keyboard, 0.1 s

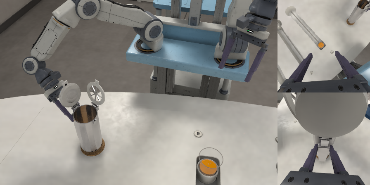R -256 772 658, 62 60 -50, -62 0 -78, 38. L 279 544 627, -27 92 -28, -69 2 73, 80. Camera 937, -2 71 71, 100 3 0

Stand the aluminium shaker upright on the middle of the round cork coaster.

R> f3 w1 x10
